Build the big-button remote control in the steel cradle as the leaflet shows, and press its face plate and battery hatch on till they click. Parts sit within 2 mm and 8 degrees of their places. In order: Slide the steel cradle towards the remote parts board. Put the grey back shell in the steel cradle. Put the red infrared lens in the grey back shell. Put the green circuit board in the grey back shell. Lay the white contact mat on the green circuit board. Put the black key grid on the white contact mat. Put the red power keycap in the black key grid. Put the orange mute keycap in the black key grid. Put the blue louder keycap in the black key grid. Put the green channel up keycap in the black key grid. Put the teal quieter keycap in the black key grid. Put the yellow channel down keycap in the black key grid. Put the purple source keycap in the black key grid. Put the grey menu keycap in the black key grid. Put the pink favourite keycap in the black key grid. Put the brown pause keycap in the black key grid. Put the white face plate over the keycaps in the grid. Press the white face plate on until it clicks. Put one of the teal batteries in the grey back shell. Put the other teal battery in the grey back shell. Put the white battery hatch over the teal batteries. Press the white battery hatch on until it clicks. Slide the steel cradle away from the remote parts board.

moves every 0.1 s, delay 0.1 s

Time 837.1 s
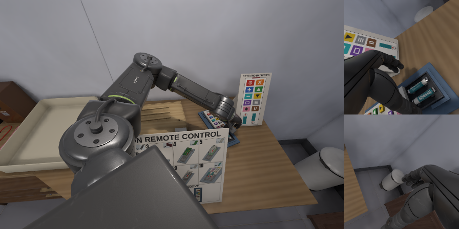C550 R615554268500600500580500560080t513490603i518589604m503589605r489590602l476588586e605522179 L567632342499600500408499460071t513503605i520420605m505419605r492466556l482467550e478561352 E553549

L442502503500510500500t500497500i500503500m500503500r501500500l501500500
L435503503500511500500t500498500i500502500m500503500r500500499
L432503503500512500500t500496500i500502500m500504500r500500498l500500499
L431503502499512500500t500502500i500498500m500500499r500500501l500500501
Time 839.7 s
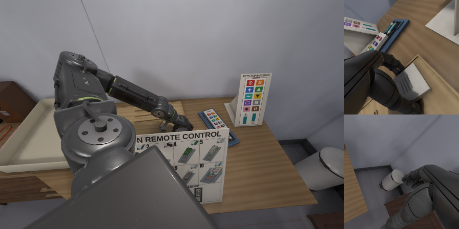C550 R615554268500600500580500560080t513490603i518589604m503589605r489590602l476588586e606522179 L513643345500600499400500493065t513499605i520423605m505422605r492466556l482467550e430555340 E553549

L494501499
hold
L497500499t500499499i500505500m500503500
Lt500494500i500507501m500507500
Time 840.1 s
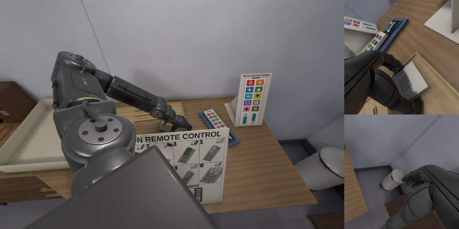C550 R615554268500600500580500560080t513490603i518589604m503589605r489590602l476588586e606522179 L511643345500600499400500493065t513499605i520423605m505422605r492466556l482467550e429555340 E553549

L499500499t500490500i500507501m500505500
Lt500495500i500506500m500505500
Lt500501500i500499500m500505500
L500500499t500496500i500502500m500503500r500500499
Lt501489500i500504500m500504499r500500498l500500498
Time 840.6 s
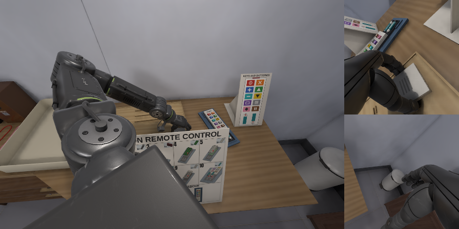C550 R615554268500600500580500560080t513490603i518589604m503589605r489590602l476588586e606522179 L511643345500600499400500493056t513496605i520428605m505428605r492466556l482467550e428555340 E553549

Lt501483499i499508500m500506499r500500497
Li499506500
L500499499t501482499i499507500m500507499r500500498l501500498
L500491499i500508499r500500498
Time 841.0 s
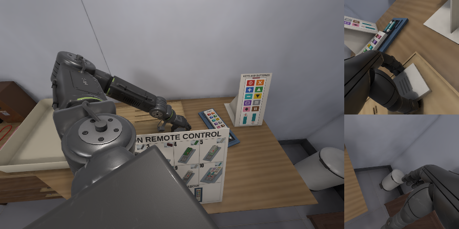C550 R615554268500600500580500560080t513490603i518589604m503589605r489590602l476588586e606522179 L511643345500600499400500493054t513495604i520429606m505428605r492466553l482467548e429555340 E553549

L503482499r500500498l501500498
L515473498501498500500m500508499r500500498l500500498
L531471496501495500500
L549478494501492500500i499508500r500500498l500500498
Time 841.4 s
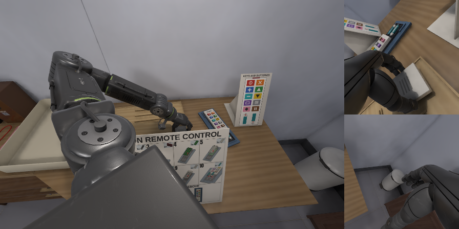C550 R615554268500600500580500560080t513490603i518589604m503589605r489590602l476588586e606522179 L514637345500600500400500491053t513495605i520429605m505428605r492467550l483467545e428554339 E553549

L563486494500490500500e551506530
L571493493500488499500e563509531
L574496493501488499500r499499498l500499499e572509529
L574497492501488499500
